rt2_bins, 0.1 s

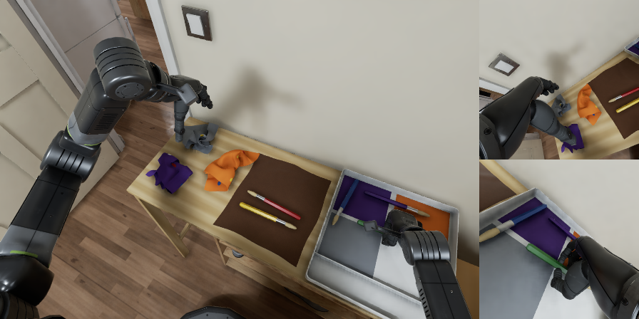R 600 -335 851, 0 1 -100, 100 5 0, 3, tips 18 33 106, 18 58 108, 7 44 64, -10 42 58, -22 41 53. L 499 189 1184, 0 0 -100, -100 0 0, 96, tips 15 12 123, 21 -106 124, 4 -106 125, -13 -107 122, -28 -104 102. Base. Camera 182 -123 1613, 50 31 -81, 47 -88 -5

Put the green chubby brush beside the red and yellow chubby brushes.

0 127 128 130 128 128 128 254 128 128 128 128 128 128 128 128 128 128 128 128 128 128 128 128 128 128 128 128 128 0 128 128 128 128 128 128 128 128 128 128 128 128 128 128 128 128 128 128
